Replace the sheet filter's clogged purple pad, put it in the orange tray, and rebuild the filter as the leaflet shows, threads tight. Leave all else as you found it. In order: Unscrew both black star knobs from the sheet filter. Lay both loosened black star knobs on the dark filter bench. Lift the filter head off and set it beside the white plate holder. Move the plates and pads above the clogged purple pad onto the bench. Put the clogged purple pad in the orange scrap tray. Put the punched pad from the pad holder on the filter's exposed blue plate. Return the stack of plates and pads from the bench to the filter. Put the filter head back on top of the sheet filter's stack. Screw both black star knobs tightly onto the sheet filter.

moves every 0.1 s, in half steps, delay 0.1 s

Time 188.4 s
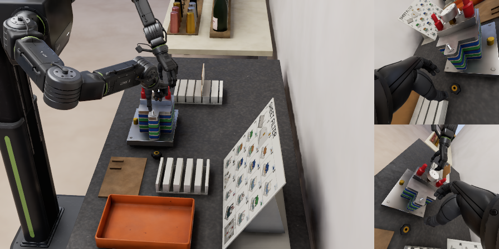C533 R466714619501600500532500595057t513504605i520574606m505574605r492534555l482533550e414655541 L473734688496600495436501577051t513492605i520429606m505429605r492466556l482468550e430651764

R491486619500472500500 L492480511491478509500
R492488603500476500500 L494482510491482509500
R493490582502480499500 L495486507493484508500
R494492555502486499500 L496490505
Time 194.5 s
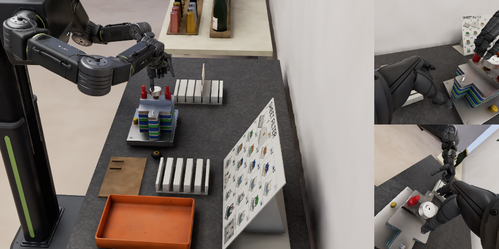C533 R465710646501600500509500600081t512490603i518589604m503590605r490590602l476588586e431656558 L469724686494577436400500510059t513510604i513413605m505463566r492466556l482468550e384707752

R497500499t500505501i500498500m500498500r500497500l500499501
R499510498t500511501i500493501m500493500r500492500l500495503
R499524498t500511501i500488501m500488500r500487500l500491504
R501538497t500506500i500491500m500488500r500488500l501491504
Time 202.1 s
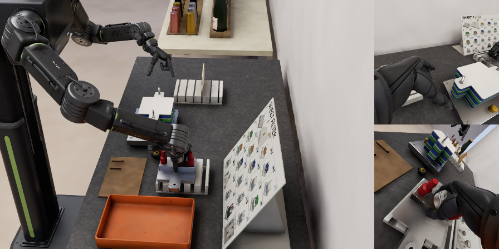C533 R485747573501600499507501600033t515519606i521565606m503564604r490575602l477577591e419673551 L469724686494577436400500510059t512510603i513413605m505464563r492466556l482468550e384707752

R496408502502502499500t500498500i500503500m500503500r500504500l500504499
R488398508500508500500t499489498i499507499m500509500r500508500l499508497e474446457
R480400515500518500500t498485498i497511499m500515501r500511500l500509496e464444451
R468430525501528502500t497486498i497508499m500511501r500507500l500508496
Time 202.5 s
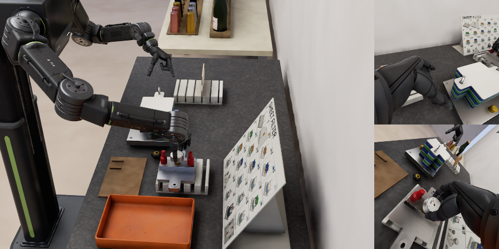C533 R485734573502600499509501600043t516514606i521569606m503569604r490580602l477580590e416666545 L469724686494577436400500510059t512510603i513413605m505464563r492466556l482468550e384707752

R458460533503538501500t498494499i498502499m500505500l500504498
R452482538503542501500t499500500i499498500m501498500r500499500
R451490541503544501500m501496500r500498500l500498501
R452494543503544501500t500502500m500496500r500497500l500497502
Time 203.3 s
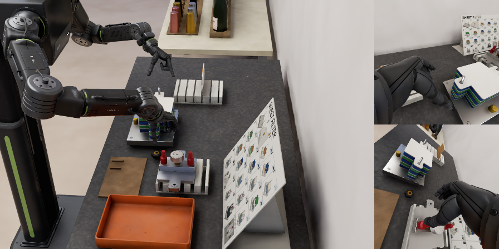C533 R473725584501600498549501587058t513504604i518575605m503575605r490583602l477584588e399657533 L469724686494577436400500510059t512510603i513413605m505464563r492466556l482468550e384707752

R455494539503540501500r500496500l500496502
R461494533503536501500r500496500l500496502
R469494527503530501500r500497500e492494497
R481496519
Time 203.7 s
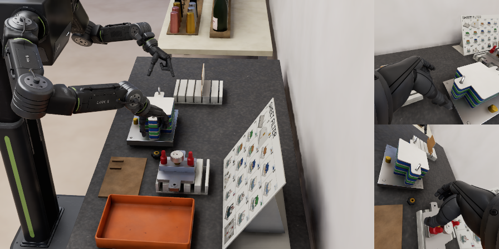C533 R465724590500600499569500572058t513504604i518575605m503575605r490578602l476579590e394656531 L469724686494577436400500510059t512510603i513413605m505464563r492466556l482468550e384707752

hold
R496498505500502500500
hold
hold
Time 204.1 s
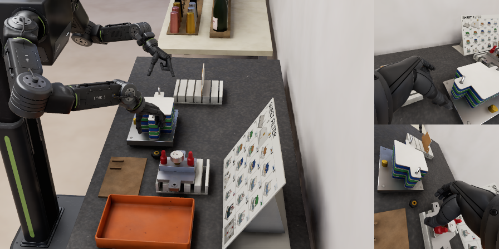C533 R462723593500600500576500565058t513504604i518575605m503575605r490575602l476577591e393655530 L469724686494577436400500510059t512510603i513413605m505464563r492466556l482468550e384707752

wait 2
R500498509502500499500
R501498524504500500500e510516506
R503496546509500500500e514532511
R504494565513500503500e522544516
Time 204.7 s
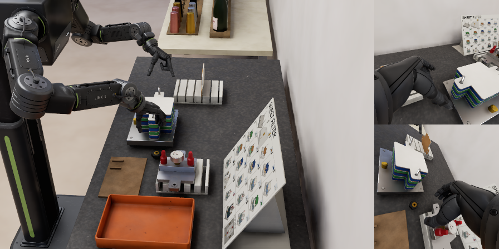C533 R463723596500600501576499565058t513504604i518575605m503575605r490575602l476577591e394656531 L469724686494577436400500510059t512510603i513413605m505464563r492466556l482468550e384707752

R505490580519502502500e523558522
R504488592524504503500e521572528
R505484597531510504500e510588533
R503480593538516508500e498604539
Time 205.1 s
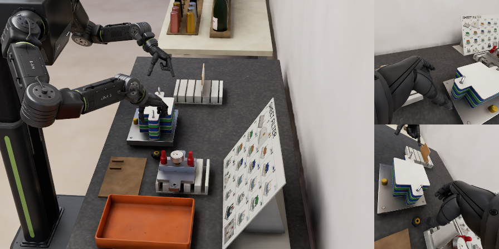C533 R464722610498599512577493563058t513504604i518575605m503575605r490575602l476577591e397664534 L469724686494577436400500510059t512510603i513413605m505464563r492466556l482468550e384707752

R503476577541524510500e482612543
R505478554544532511500e462616549
R507484526543542514500e443614552
R504492495542548517500e426608553
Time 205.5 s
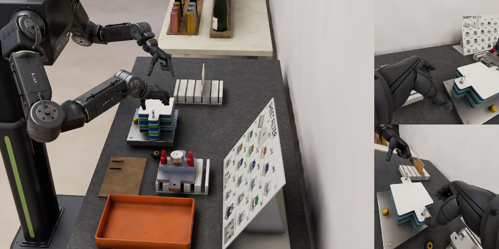C533 R465718622496594533584486552058t513504604i518575605m503575605r490575602l476577591e396682541 L469724686494577436400500510059t512510603i513413605m505464563r492466556l482468550e384707752

R501504466540554520500e413596554
R496516444534554523500e407582550
R489528427528554524500e407564547
R485532422520548521500e414550542
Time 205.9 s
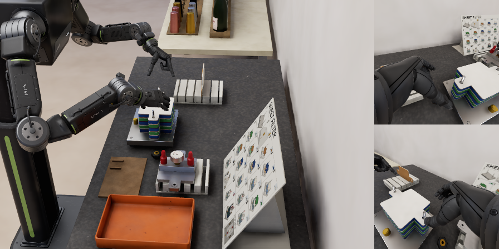C533 R465718618499582557598489518058t513504604i518575605m504575605r490575602l476577591e382699549 L469724686494577436400500510059t512510603i513413605m505464563r492466556l482468550e384707752

R481532429515542520500e426536536
R482526442510532515500e444524526
R487518462505520509500e463512516
R493508481502510504500
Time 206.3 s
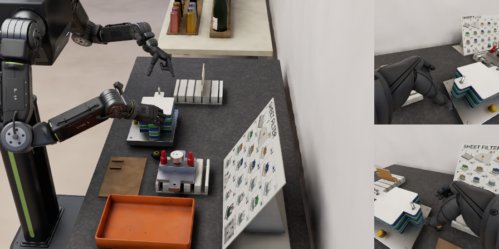C533 R463723607505577564600499494058t513504604i518575605m503575605r490575602l476577591e369706556 L469724686494577436400500510059t512510603i513413605m505464563r492466556l482468550e384707752

hold
hold
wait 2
Rt500498500i499503500m500494499r500498500
Rt499493501i497507500m500478490r500483496l501492502
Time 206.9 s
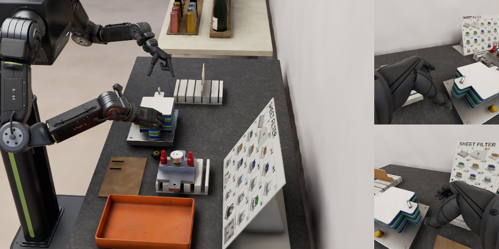C533 R462724605506577564600500491058t513504604i518575605m503575605r490575602l476577591e366706557 L469724686494577436400500510059t512510603i513413605m505464563r492466556l482468550e384707752

Rt500489500i496511499m501468475r501467483l504470498
Rt500488499i496511498m501470465r502463463l507456479
Rm502484471r501476461l504467462
Rr501491475l502487464
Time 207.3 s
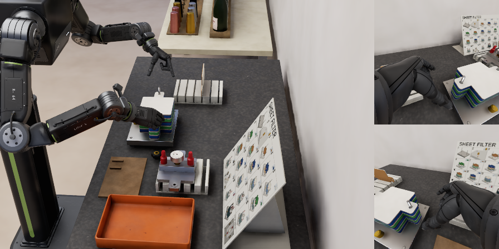C533 R462724605506577564600500491058t513494604i514586605m504542581r490542584l480546588e366706557 L469724686494577436400500510059t512510603i513413605m505464563r492466556l482468550e384707752

Rm500498494l499500481
Rm500499495l500502494
Rr500501496l500500496
hold
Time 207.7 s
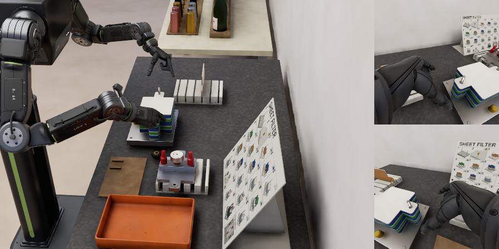C533 R462724605506577564600500491060t513490603i513589604m505536565r491533559l482533553e366706557 L469724686494577436400500510059t512510603i513413605m505464563r492466556l482468550e384707752

hold
Rr500500499
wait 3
R499510512503500501500t500501500i500497501 L496510488497500499500t500499500i500502500
R502524526506500499500t500506501i500487502 L496522475494498501500t500494501i500507500
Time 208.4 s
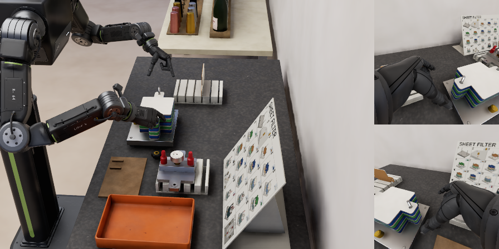C533 R462724605506577564600500491060t513490603i513589604m505536562r491534555l482533550e366706557 L469724686494577436400500510059t512510603i513413605m505464563r492466556l482468550e384707752

R502538544511500499500t500511501i500484501 L495540460489498501500t500489501i500512500
R503548555513500498500t500515501 L496550448487498500500t500485501
R502556557511500499500t500511501i500493501 L496556444488500499500t500495501i499500500
R501556555508500498500t500501500i500499500 L494556445491500500500t500489500i500507500m500500498r500500499l500499499
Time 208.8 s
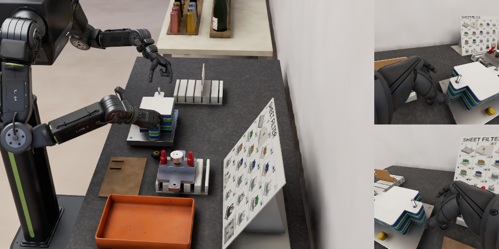C533 R463729611506573568600500491042t513500605i513573605m505536562r491534555l482533550e366710561 L469729681494573432400500509043t513500605i513425605m505464563r492466556l482468550e383710748

R500548549t500502500 L493548452t500497500i500503500m500499500r500501500l500499500
R501540542t500510499i500490499r500500499 L493540461i500505500m500500499r500500499
R501530533t501525497i501476497m500500498r500500497l501500498 L495530469t501490499i501511499m500500498r500500498l500500498
R500520527t500500499i500502500m500501500r500500501l501500500 L496520475t500500499i500499500m500500501r500499500l500501500
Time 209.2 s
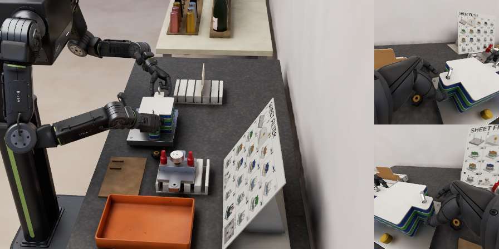C533 R464738620506571570600500492034t513507605i513570605m505536562r491534555l482533550e366714568 L468738672494570429400500509034t513493605i513429605m505463562r492467555l482467550e382714741

R499512516r500500501l500500501 L496512484t500502500m500500501r500500501
R498506510t499488500i499514500
Rt500495500i500505500m500500501
hold
